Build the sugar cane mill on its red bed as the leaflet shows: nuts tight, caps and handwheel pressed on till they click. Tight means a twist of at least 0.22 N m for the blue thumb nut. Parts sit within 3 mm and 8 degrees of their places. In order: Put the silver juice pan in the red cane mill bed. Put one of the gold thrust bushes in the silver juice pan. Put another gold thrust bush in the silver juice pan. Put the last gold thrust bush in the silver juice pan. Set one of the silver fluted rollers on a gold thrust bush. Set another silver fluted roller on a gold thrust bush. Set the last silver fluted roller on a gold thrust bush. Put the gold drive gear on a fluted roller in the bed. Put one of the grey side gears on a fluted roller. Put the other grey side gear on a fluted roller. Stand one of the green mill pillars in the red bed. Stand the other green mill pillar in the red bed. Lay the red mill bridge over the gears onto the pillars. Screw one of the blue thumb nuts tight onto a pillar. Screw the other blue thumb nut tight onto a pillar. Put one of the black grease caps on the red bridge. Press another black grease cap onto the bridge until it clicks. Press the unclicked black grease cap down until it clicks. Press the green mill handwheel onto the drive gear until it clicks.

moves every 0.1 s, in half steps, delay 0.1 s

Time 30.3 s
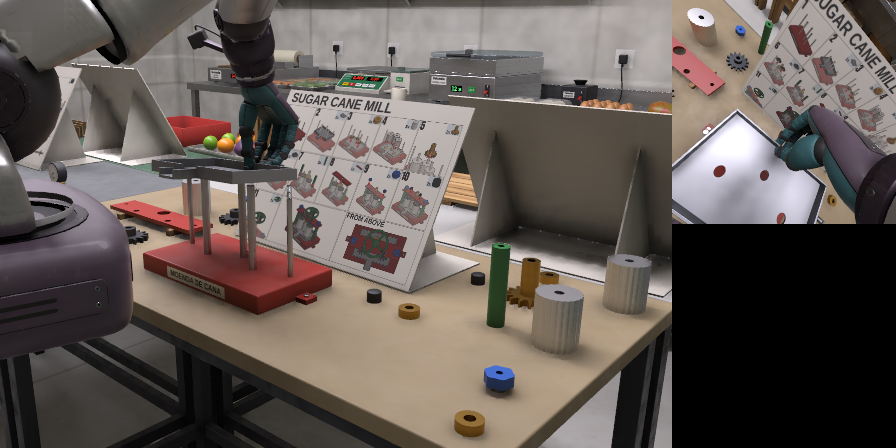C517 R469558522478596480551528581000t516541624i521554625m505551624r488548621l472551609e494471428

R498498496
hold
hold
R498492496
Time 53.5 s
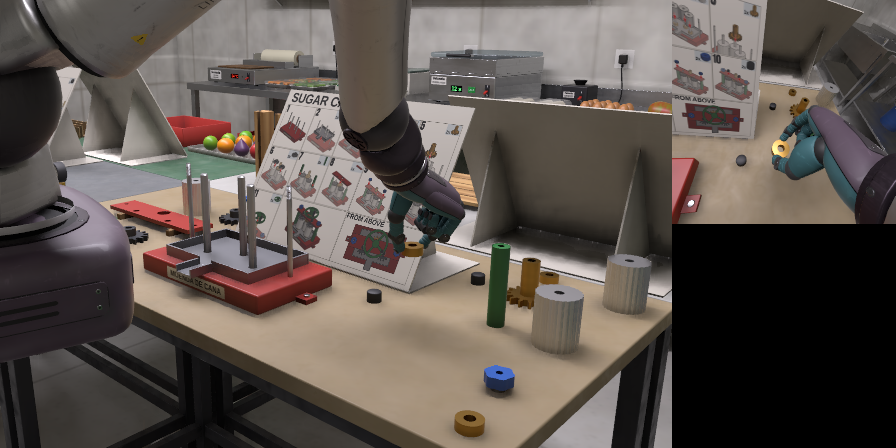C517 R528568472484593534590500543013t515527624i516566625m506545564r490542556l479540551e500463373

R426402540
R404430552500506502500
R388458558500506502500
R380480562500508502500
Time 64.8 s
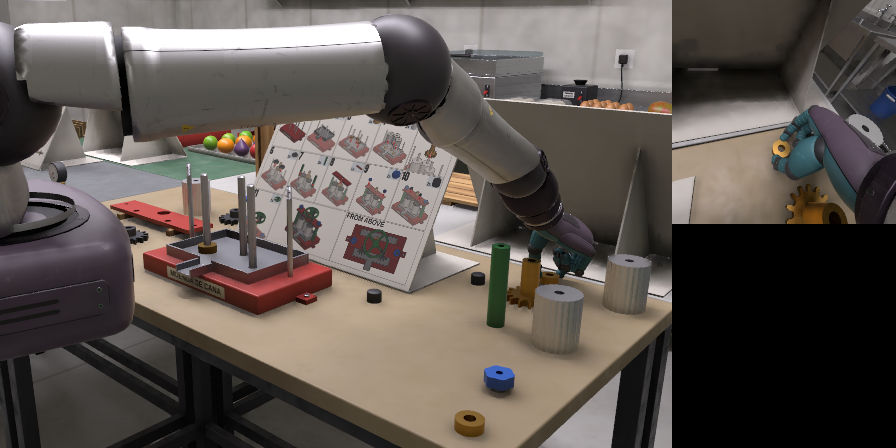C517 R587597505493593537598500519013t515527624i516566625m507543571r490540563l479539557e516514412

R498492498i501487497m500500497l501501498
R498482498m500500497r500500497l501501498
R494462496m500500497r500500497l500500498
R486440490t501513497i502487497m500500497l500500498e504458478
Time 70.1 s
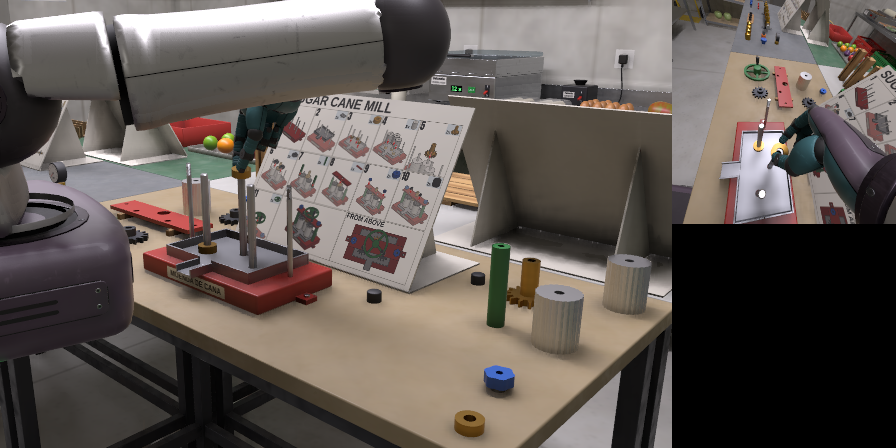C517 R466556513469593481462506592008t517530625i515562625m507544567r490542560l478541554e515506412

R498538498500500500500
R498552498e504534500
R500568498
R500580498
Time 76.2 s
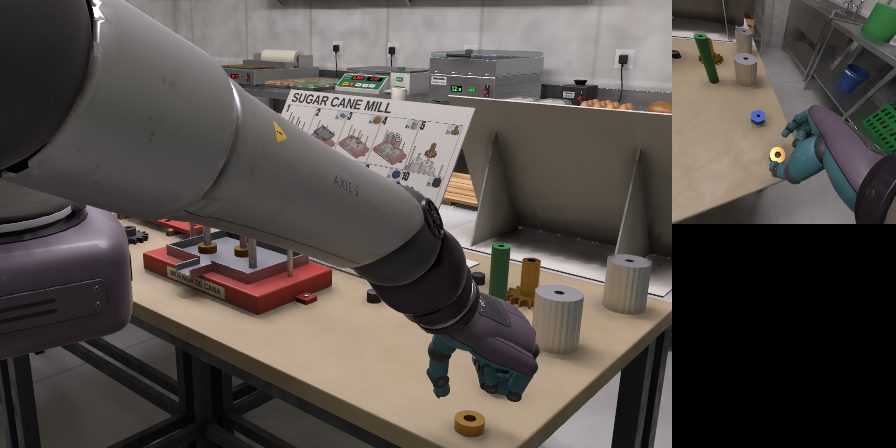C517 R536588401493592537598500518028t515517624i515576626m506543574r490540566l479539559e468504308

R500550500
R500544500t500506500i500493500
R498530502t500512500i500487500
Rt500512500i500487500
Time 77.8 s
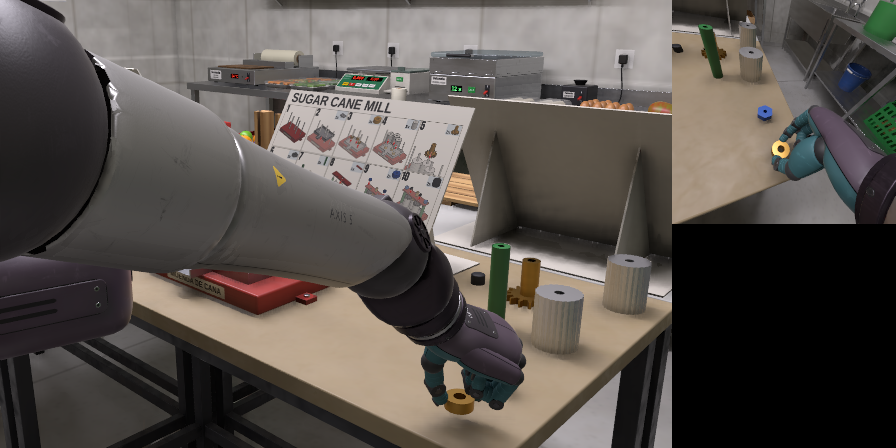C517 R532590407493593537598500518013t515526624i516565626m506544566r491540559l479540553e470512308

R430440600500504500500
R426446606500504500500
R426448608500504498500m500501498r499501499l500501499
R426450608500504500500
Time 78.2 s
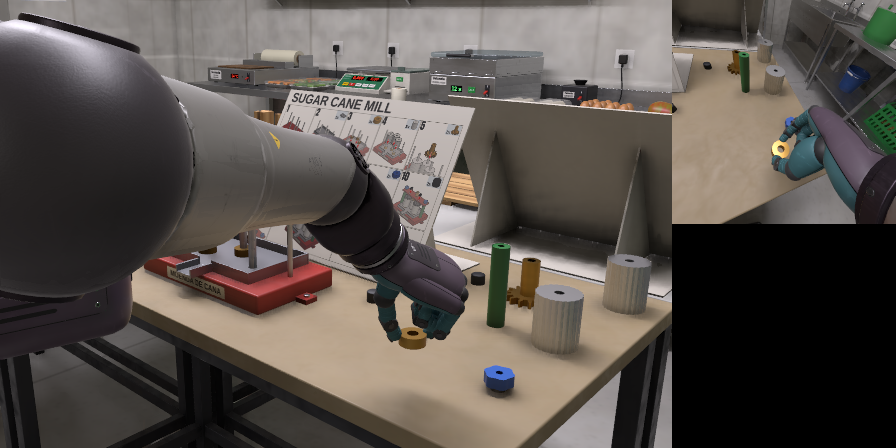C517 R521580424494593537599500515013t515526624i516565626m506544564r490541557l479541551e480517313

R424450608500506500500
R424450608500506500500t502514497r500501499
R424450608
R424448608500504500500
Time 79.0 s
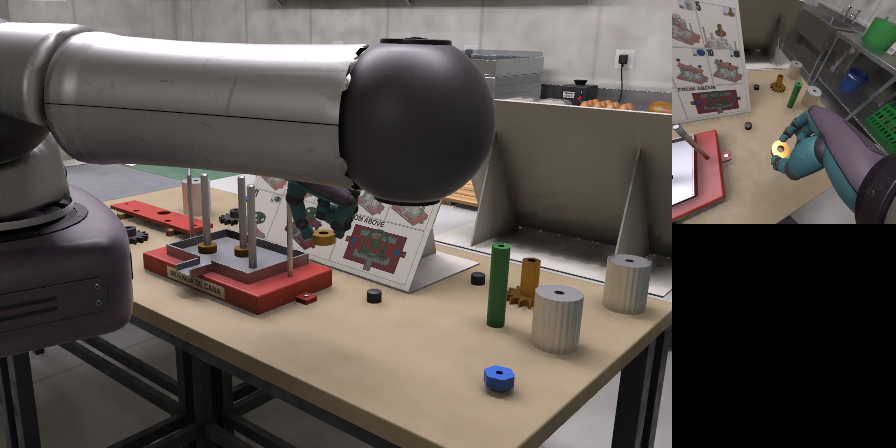C517 R496563461496593537600500509014t515526624i516564626m506545563r490542556l478541551e516517361

R422450608500504500500e526438694
R424448606500504500500e500408686
R424450606502504500500e480400674
R424454604502504500500e464406660
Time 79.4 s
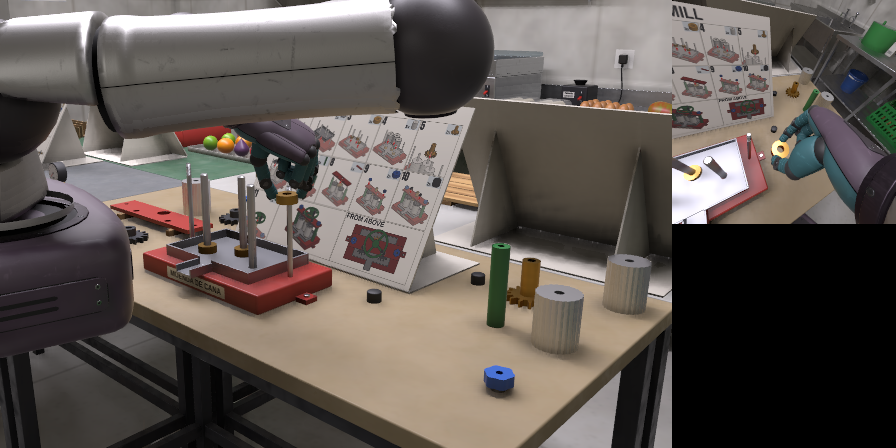C517 R484555479498593537600500506014t515526624i516564626m506545563r490542556l478541551e519504393

R428468598502504500500e456422642
R438486586500504500500
R454506564500504500500
R472520538
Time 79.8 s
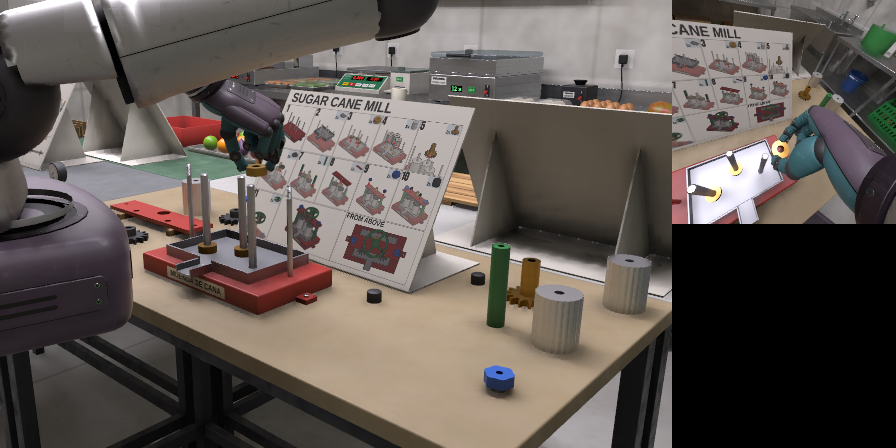C517 R473552495499593537600500504014t515526624i516564626m506545563r490542556l478541551e512494415

R486522516
hold
R498506498
hold
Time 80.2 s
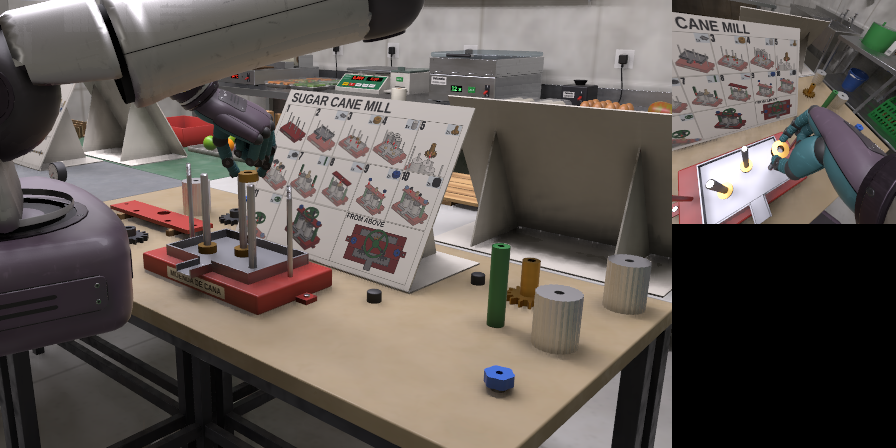C517 R471555497499593537600500503014t515526624i516564626m506545563r490542556l478541551e511495419

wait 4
R500496496
R502496494
hold
hold
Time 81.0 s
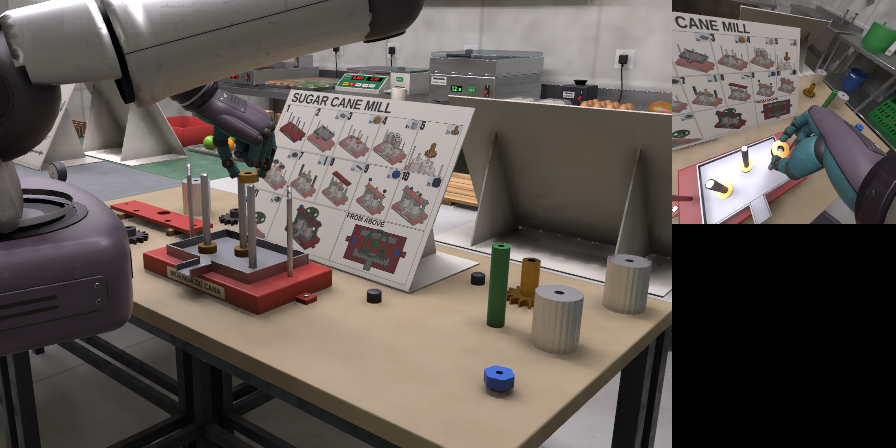C517 R471555497499593537600500503014t515526624i516564626m506545563r490542556l478541551e511495419

hold
R500498496500500498500
R502502496500500496500
R502508496500500494500
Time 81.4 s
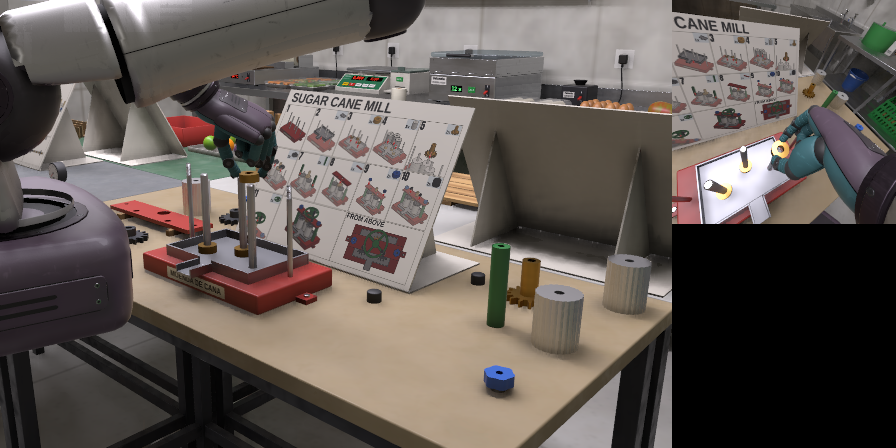C517 R471555497500593537600499503014t515526624i516564626m506545563r490542556l478541551e511495419

R500518496
R500526496e500516508
R500536496e504526506
R500552496
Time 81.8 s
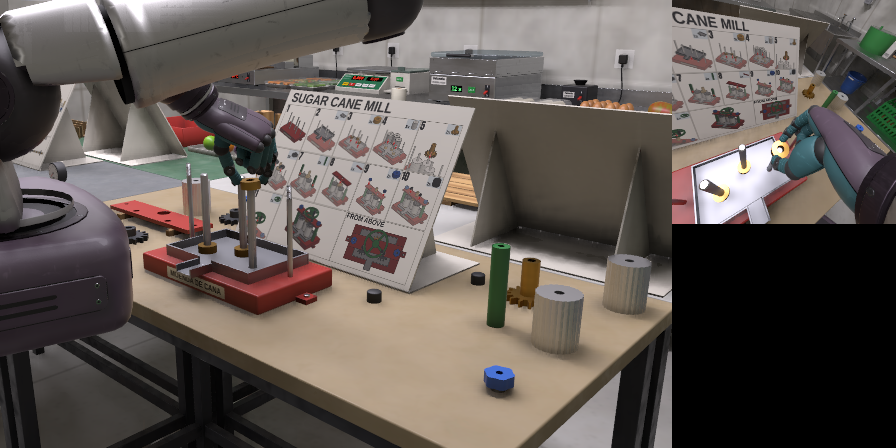C517 R472559497501593537600497503014t515526624i516564626m506545563r490542556l478541551e511497420

R500568496
R500580496
R498584496e502548516
R498582498
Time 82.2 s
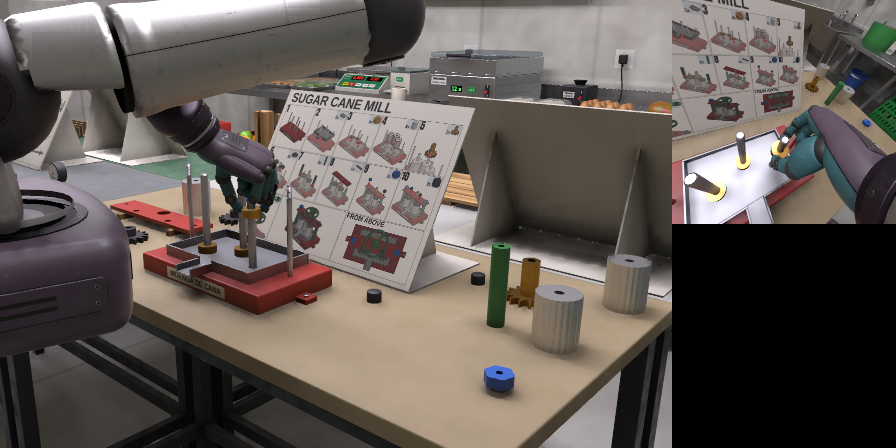C517 R472572497501593537600497503014t516526624i516564626m506545563r490542556l478541551e511503423

R498580498
R500566498
R500552496
R500536496
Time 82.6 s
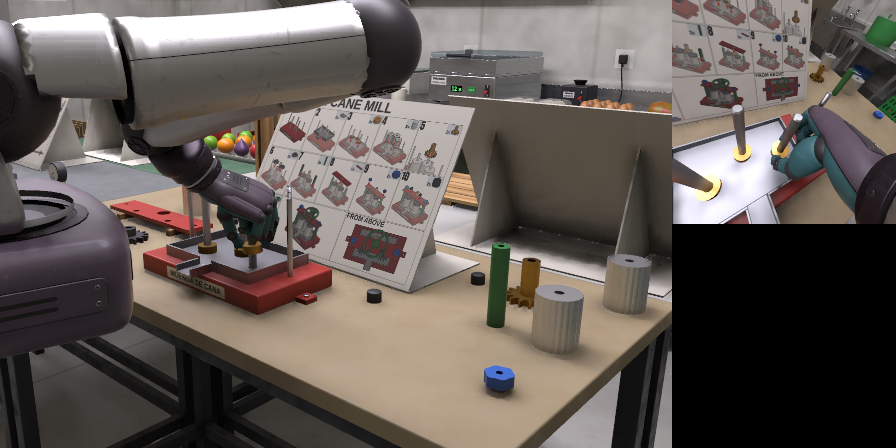C517 R472584497501593537600497503014t516526624i516564626m506545563r490542556l478541551e511510425

R500528496t500511497i501489497r500501500
R500518498t500504499i500496499
Rt500499500i500501500r500499500
Rt500497500i500503500r500499500
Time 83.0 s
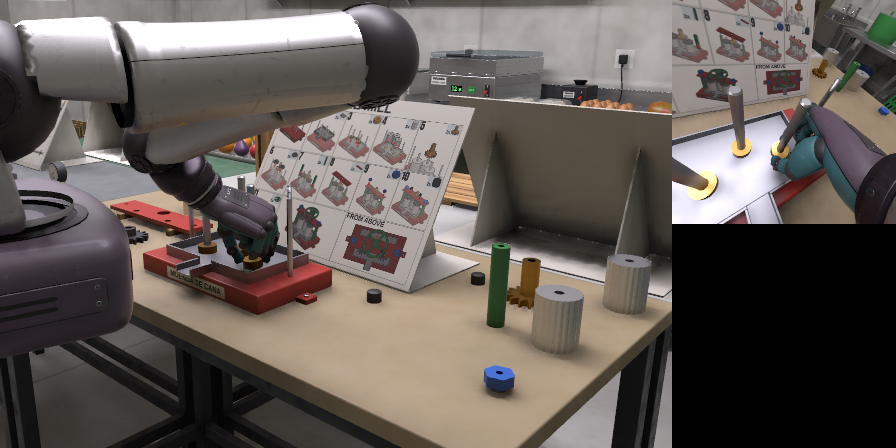C517 R472588497501593537600497503015t516525624i515565626m506545563r490542556l478541551e510512426

Rt500495500i500505500
Rt500493500i500508500m500499505r500500503l500500503
Rt500497500m500498507r500499504l500499503
Ri500503500m500498508r500499507l501498506
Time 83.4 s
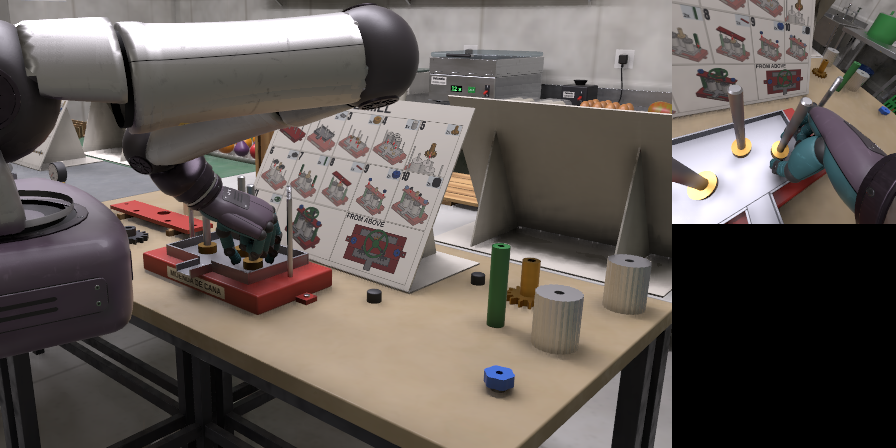C517 R472588497501593537600497503024t516519624i515573626m506543567r490541559l478541553e510512426

Rt500502500m500500506l500499504
R500492496m500501504r500500504l500500503
R500478496m500501503l500500502e504498492
R500458496t499500500r500500502e506484488
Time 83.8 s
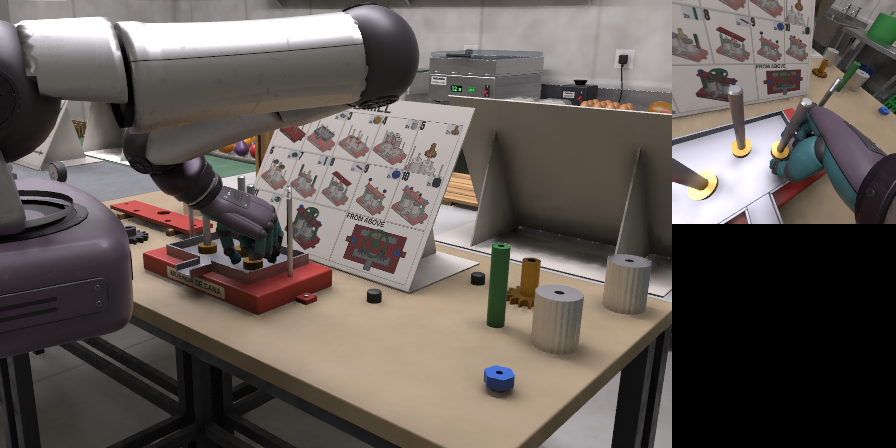C517 R472587497501593537600497503023t516520624i515574626m506543573r490541564l478540557e510511426

R498436498e506470486
R498416498l500500501e504454484
R498400498e502444480
R500390498e500442478
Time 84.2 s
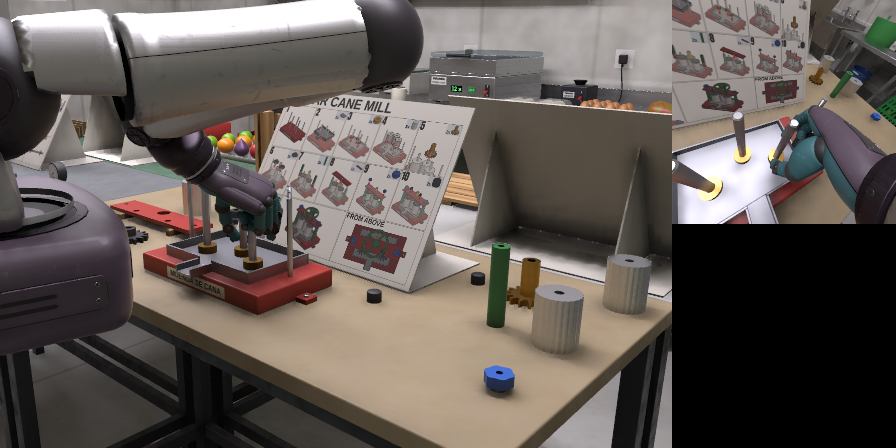C517 R472575497501593537600497503023t515520624i515574626m506543574r490540566l478540559e511505423

R500390498l500499501e500440476
R498400496e498450480
R498414496e498458482
R498438498
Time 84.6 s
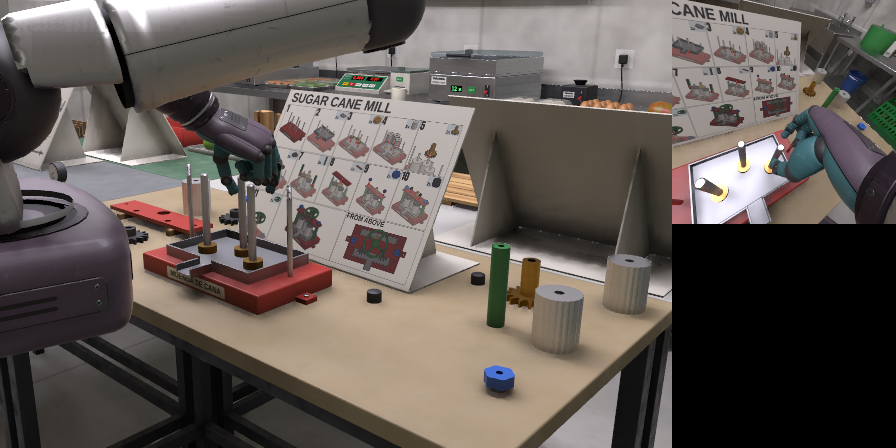C517 R472557496501593537600497503023t515520624i515574626m506543574r490540566l478539560e511496420

R500464498
hold
hold
hold
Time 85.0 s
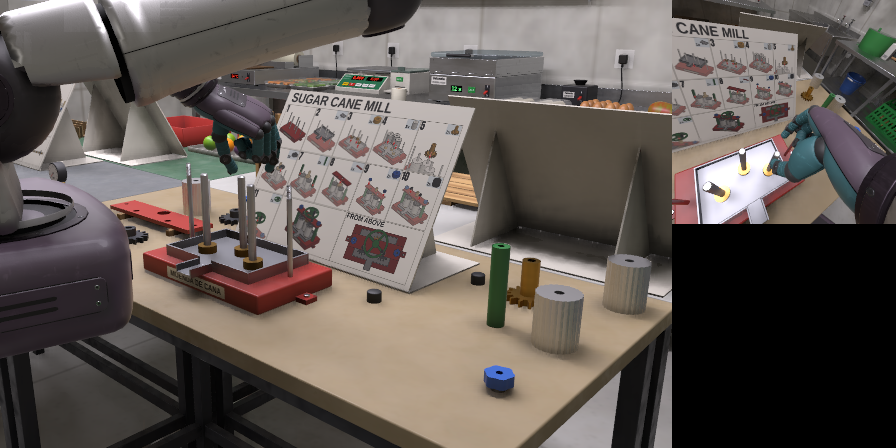C517 R472553497501593537600497503023t515520624i515574626m506543574r490540566l478539560e510494419

hold
Rt500496501i500505501m500500504
Rt500487502i502514502m499504522
Rt500476500i505525500m497527543
Rt500473498i508525498m499549545
Rt500480497i507518497m500557527
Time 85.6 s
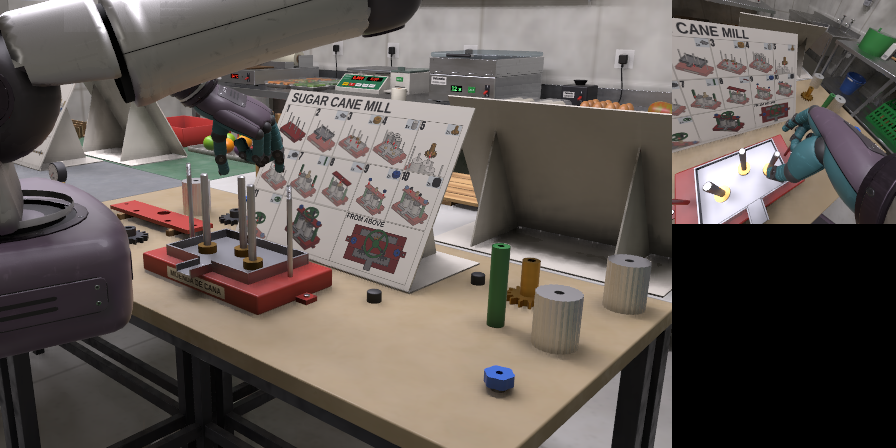C517 R472553497501593537600497503069t515498625i520598626m504566617r490540566l478539560e510494419

Ri504508498m503536507
Rm502519500
hold
R502496496t500510501i500494501m500493500
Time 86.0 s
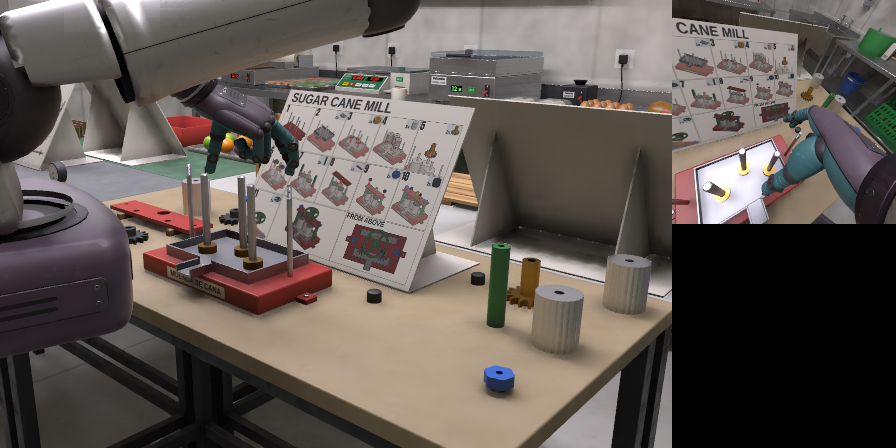C517 R472553497501593537600497503096t515488623i524605624m506606626r490540566l478539560e510494419

R510486492498500500500t500515501i500488501m500489500
R526476486496498500500i500487501m500489500
R554476474494498500500t500505500i500496500
R584484460490496500500t500502500i500497500m500495500e528494406
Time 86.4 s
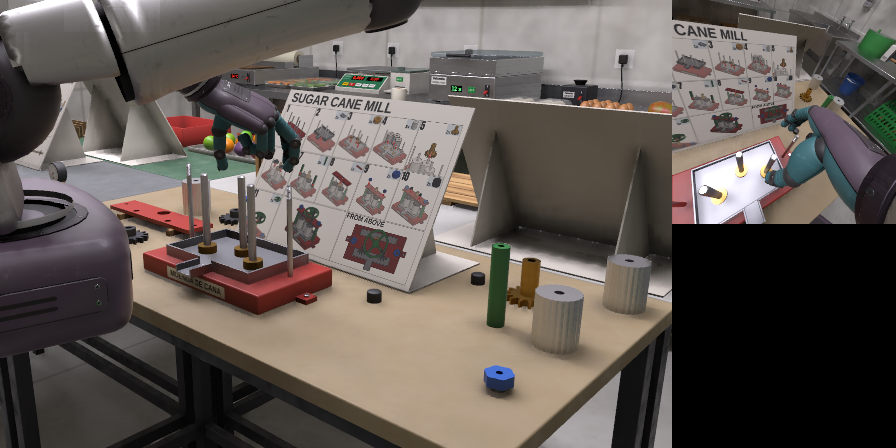C517 R475551495501594535600498504075t515503624i524592626m506594626r490540566l478539560e512492414

R606498448490496500500t500505501i500499500m500498500e530502386
R618510444488494502500t500501500i500497500m500498500e528510376
R622518442488496500500t500505500i499500500m500498500e520510378
R624522442488496500500t500508500i500498500m500496500r500500498l501501498e512512382
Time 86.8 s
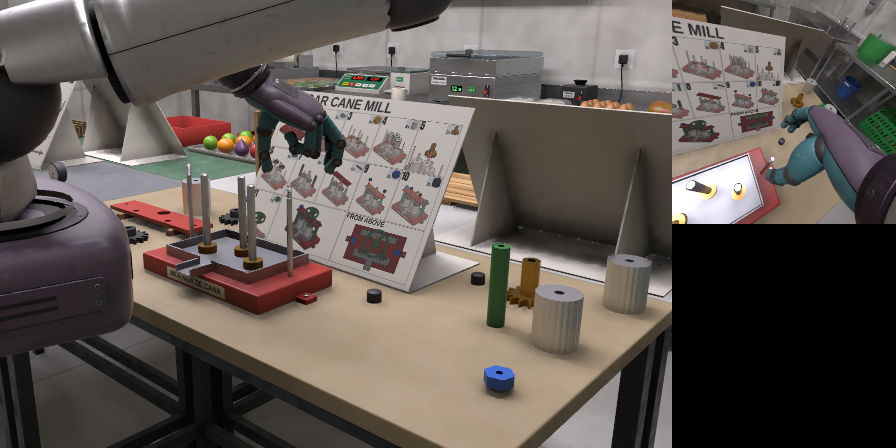C517 R494552486499596529600499507070t515505625i523591626m506591626r490540566l478539560e516493394

R622522442488496498500t500498500i500499500m500499500r500500501l501500500e506512390
R624522442488494498500m500501500r500500501e500512398
R622522442486494498500l500500501e496510408
R622524442486494500500e492510420
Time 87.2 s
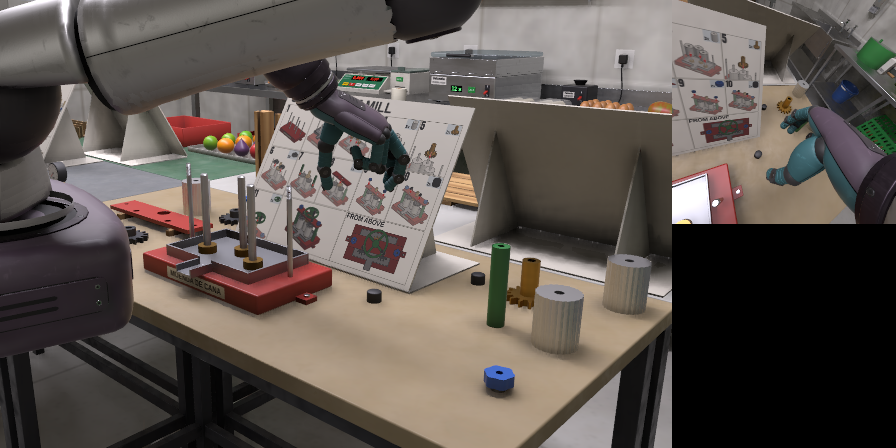C517 R515556476499598522599499510071t515504625i523590626m506590626r490540566l479539560e516495377

R622522442488496500500e490512428
R622522442488496498500e490512436
R622522442488496498500e490510446
R622522444486494498500e492510456
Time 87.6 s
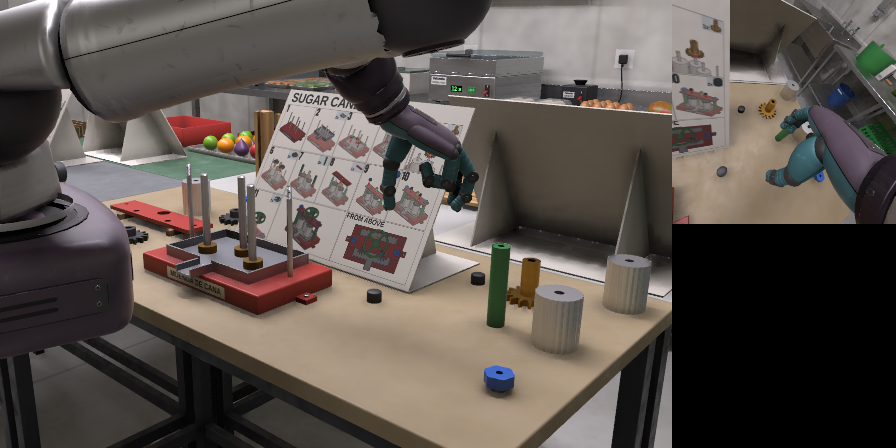C517 R536560467499599514599500513071t515504625i523590626m506590626r490540566l479539560e515496365

R622524444488494498500e494514464
R622524444488494498500e496518472
R618530444488496498500e498520478
R612536448488496498500e502526490
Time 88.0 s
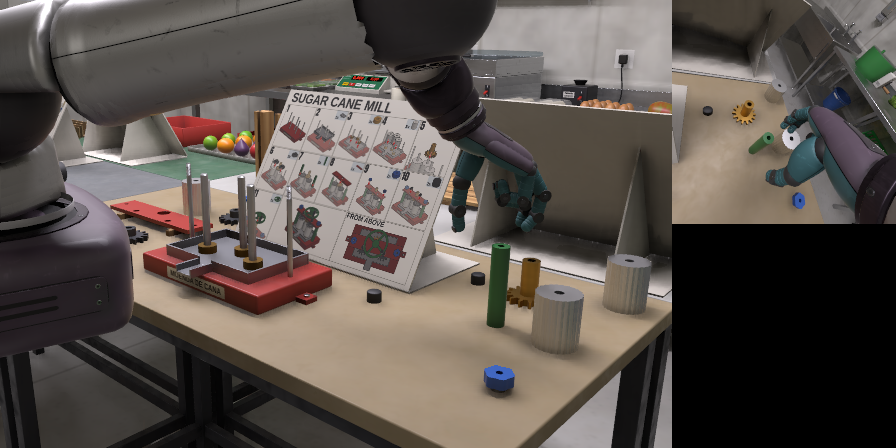C517 R557564457498600506599500517071t515504625i523590626m506590626r490540566l479539560e514499360

R594544456490496498500
R572550466492498496500
R544546478494498496500
R522540488
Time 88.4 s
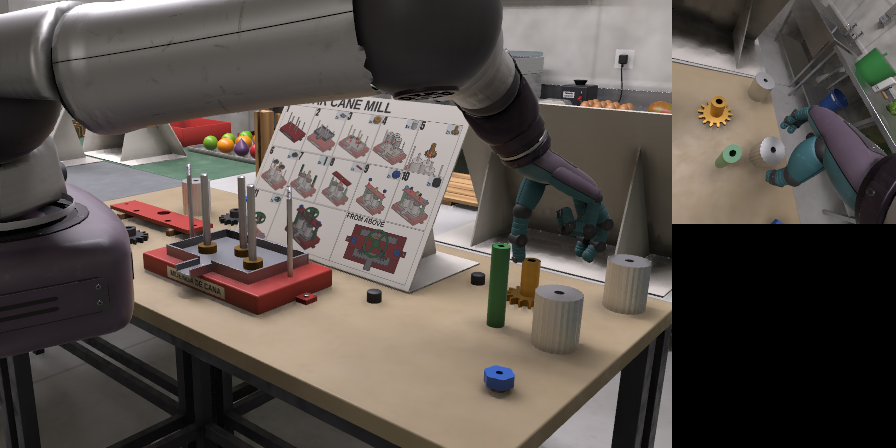C517 R571572450499600501598501518071t515504625i523590626m506590626r490540566l479539560e515503360

R508524494
hold
hold
hold
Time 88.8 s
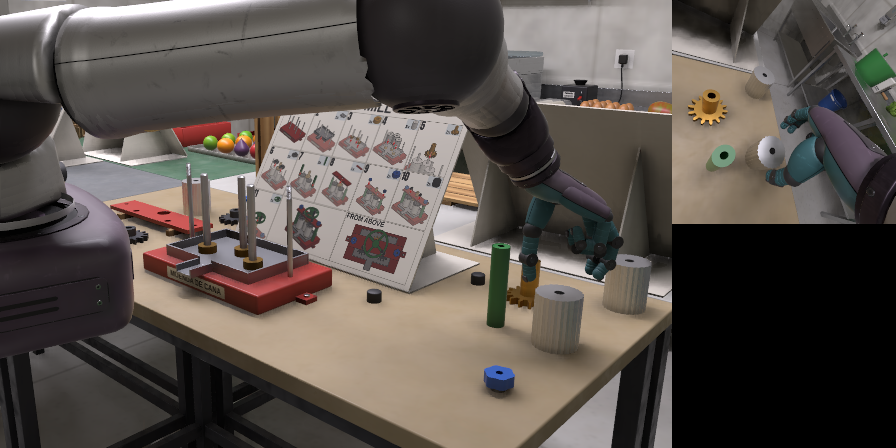C517 R572576450500600500598500519071t515504625i523590626m506590626r490540566l479539560e515505360

hold
hold
R496498500
R496498502
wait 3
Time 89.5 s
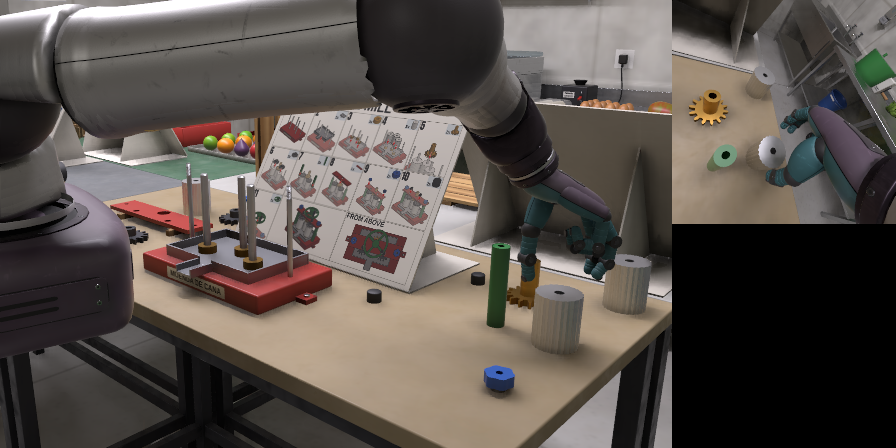C517 R572576450500600500598500519071t515504625i523590626m506590626r490540566l479539560e515505360

R498512500
R498524500e504522504
R498538502
R498540502
R498534500
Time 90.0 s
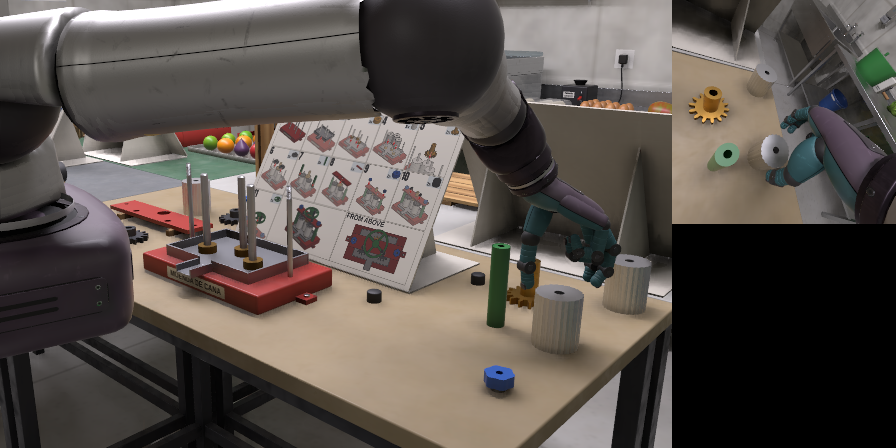C517 R572580450500600500598500519071t515504625i523590626m506590626r490540566l479539560e516508361

R496526500t500505500i500496500m500494500
R498516498t500511500i500490500m500488500
R498510500t500511500i500490500m500488500
Rt500510500i500490500m500488500
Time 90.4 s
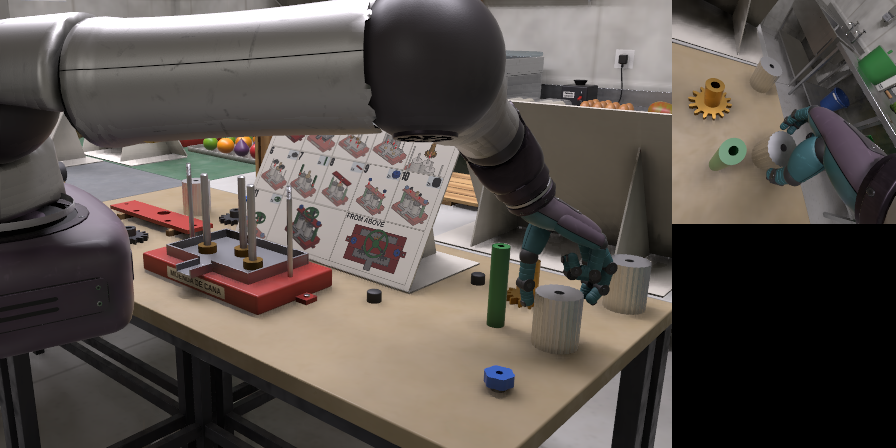C517 R572585450500600500598500519057t515510625i523583626m506582626r490540566l479539560e516510361

R498500500t500498500m500499500
Rt501507499i500499499m500496498r500500499l500500499
Rt501517498i499496499m500493498r500500497l500500497
Rt502524496i499492499m500489497l501500497
Rr500500497
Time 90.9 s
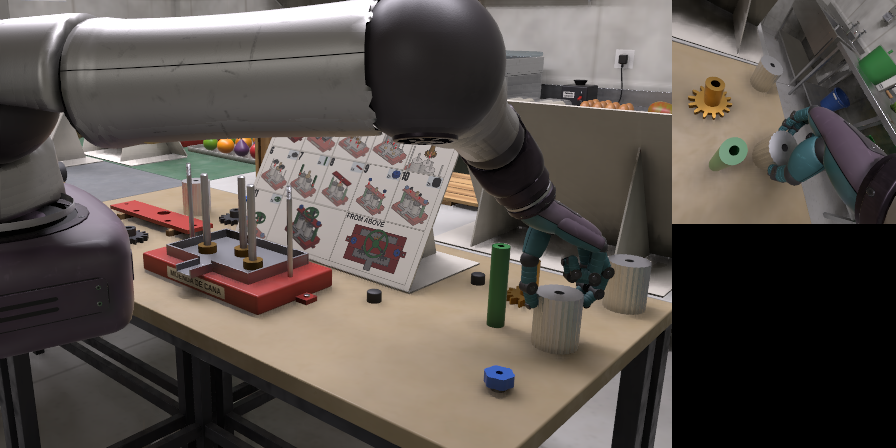C517 R572585450500600500598500519051t515513624i523579625m506579625r490540564l479539558e516510362

Rt501524496i499488499m500486497r500500497l501501498
Rl500500498
R498492500i499489498r499500497l500500498
R498480500r499500497l500500498
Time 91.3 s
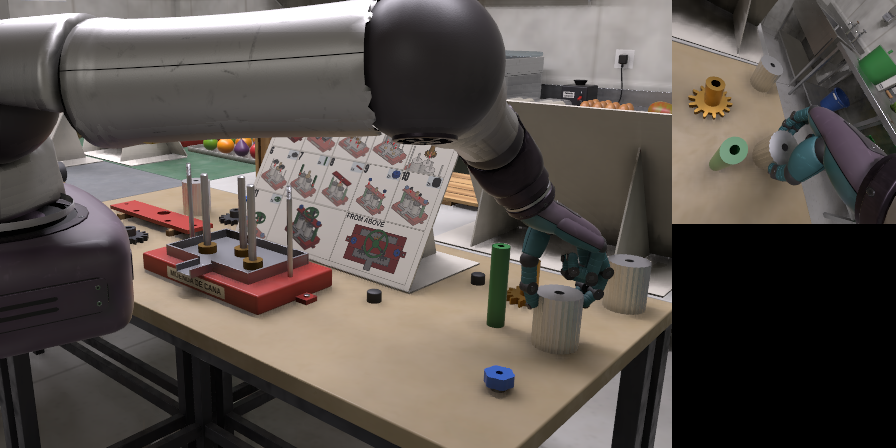C517 R572585450500600500598500519050t515513624i523578626m506579625r491540561l479540555e516510362

R498456500e498484498
R498426500r500501497l500501498e494468492
R494398500e492452494
R486374504e488436494
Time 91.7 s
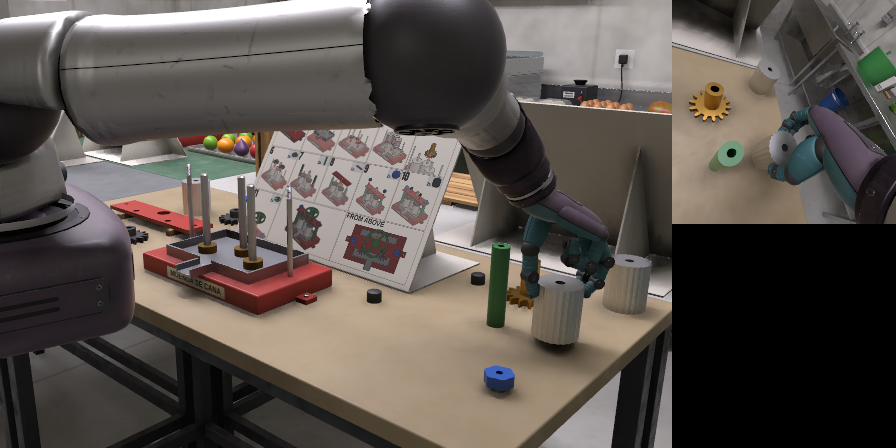C517 R572578450500600500598500519050t515513624i523578625m506578625r490541558l478540553e515505360

R470366512500496500500r500501499l500501499e486432496
R448372524500490502500
R422392534500480502500
R400416544500470500500r500501499l500501499e486454498
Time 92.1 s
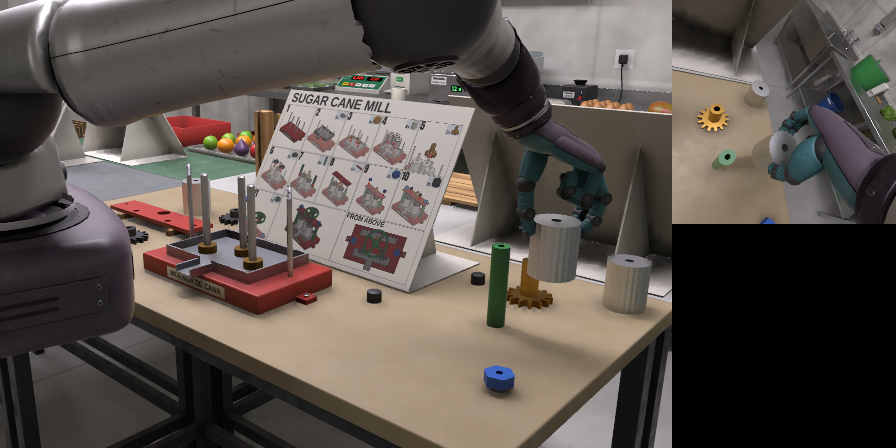C517 R567557453500600500598500522050t515513624i523577625m506578625r490542557l478541552e512494360

R384440552500464500500e490470500
R376458556500462500500e496480506
R374468558500462500500e498480514
R372474558500462500500e502484522
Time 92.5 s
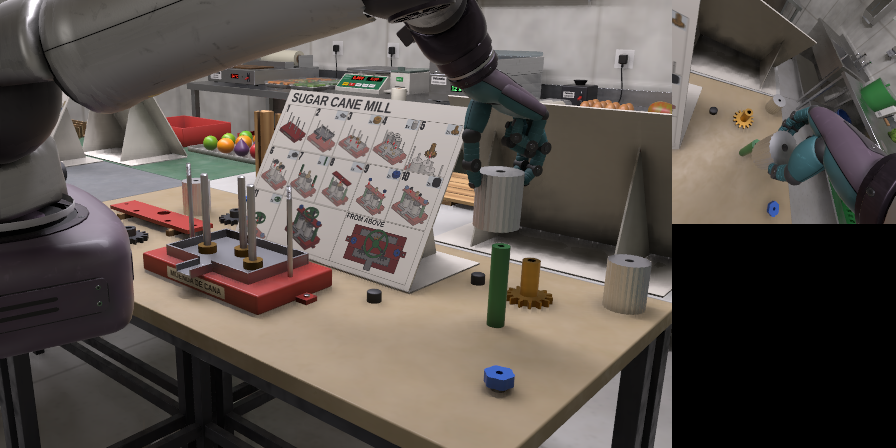C517 R548547462500600500591500541050t515513624i524577625m506578625r490542556l478542551e511489360

R370476558500464500500e504486528
R370476558500464502500e504484534
R370476558500464502500e506486542
R372474558500464502500e506486548
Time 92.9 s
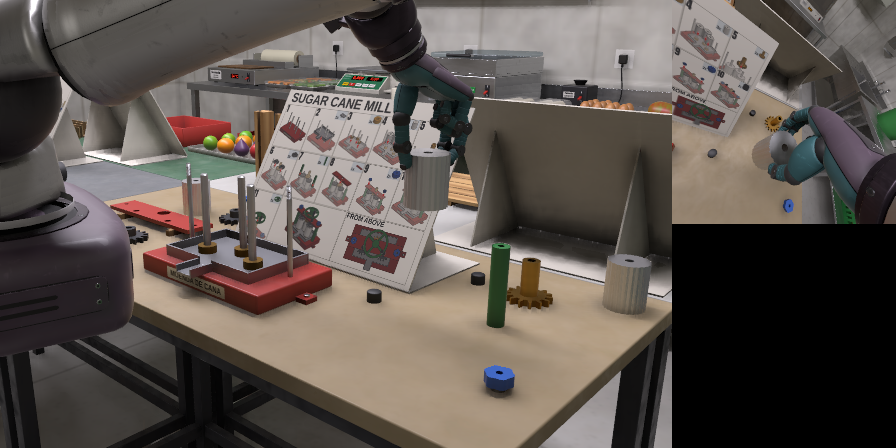C517 R526543472500600500581500559050t515513624i524577625m506578625r490542556l478542551e512486365

R372474556500464500500e506486554
R372474556500464500500e506486562
R370476556500464500500e504486568
R370476558500464502500e502486578
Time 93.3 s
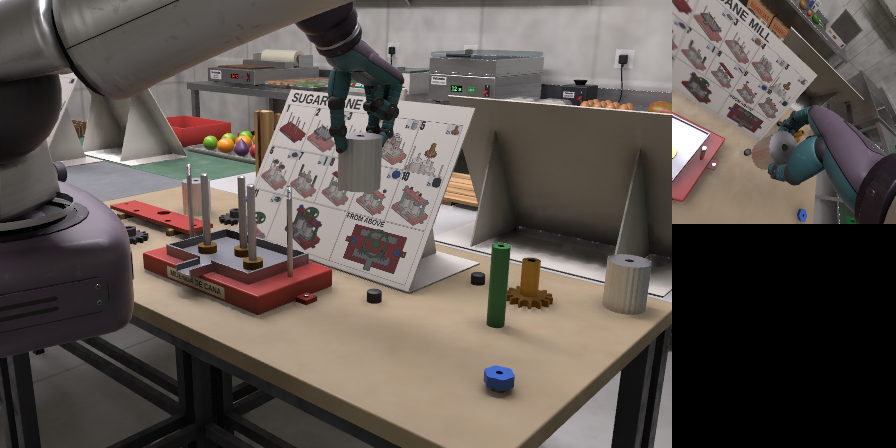C517 R505540482500600500566500575050t515513624i524577625m506578625r490542556l478542551e513484375

R372478558500466502500e500486580
R374482556500468502500e498488586
R384496550500468500500e498496582
R400510542502470500500e500506572
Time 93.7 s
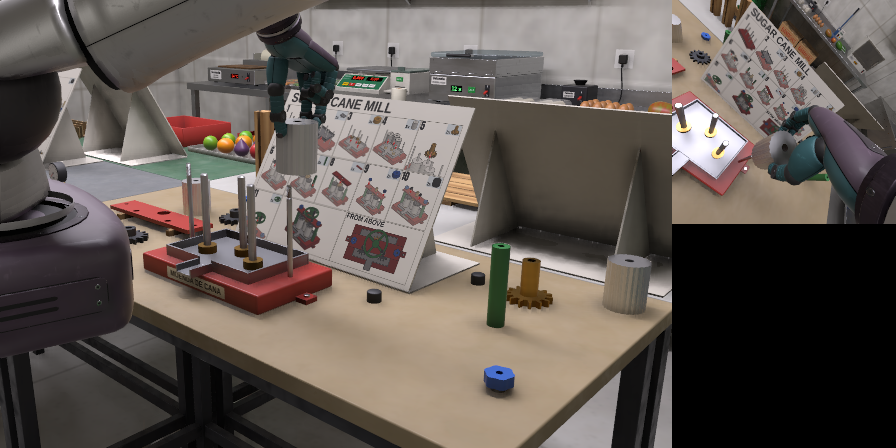C517 R484537492500600499550501587050t515513624i524577625m506578625r490542556l478542551e513482389

R426522530502474500500
R454528518
R478526506
hold
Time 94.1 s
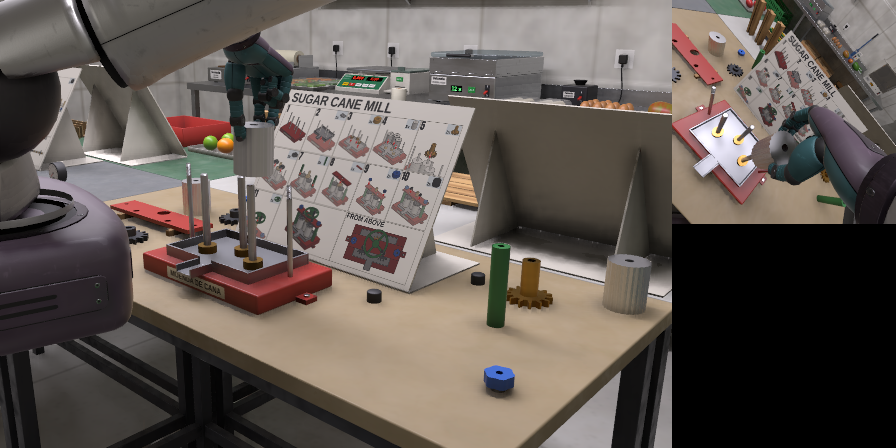C517 R471541497500600500538500593050t515513624i524577625m506578625r490542556l478542551e513483397

hold
hold
hold
Rt500525496
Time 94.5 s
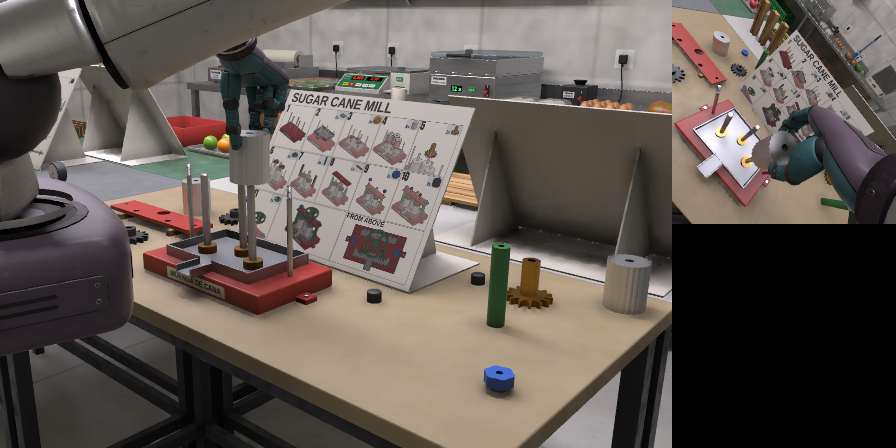C517 R471543498500600500538500593050t515513624i524577625m506578625r490542556l478542551e513484397

hold
R500496496
hold
hold
R500498496498500498500
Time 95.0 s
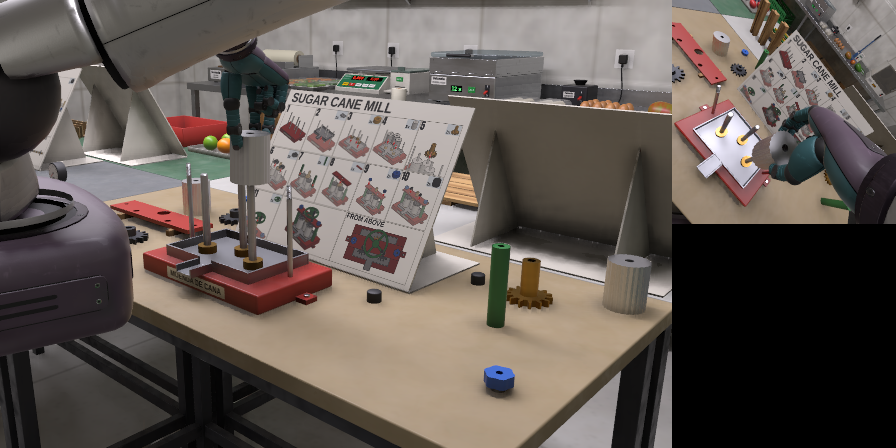C517 R471543497500600500538500593050t514513625i524577625m506579625r490542556l478542551e513484397

R498500498498500494500
R498502498
R498506498
R498508496
